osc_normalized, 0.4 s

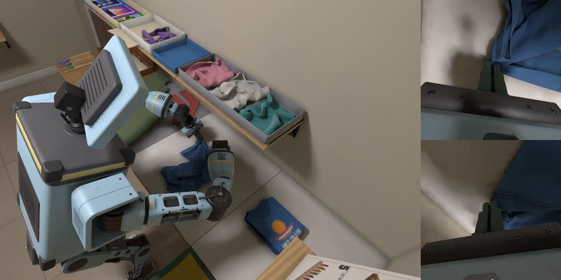R 631 -104 805, 33 34 -88, -94 0 -35, 3. L 629 49 803, 32 -34 -88, -94 0 -34, 3. Base. Camera 63 -659 1831, 44 49 -75, 77 -64 3

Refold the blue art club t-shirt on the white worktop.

[0.081, 0.007, -0.022, 0.000, 0.005, 0.003, 0.96, 0.083, 0.006, -0.028, 0.000, 0.008, -0.003, 0.98, 0.000, 0.000, 0.000]
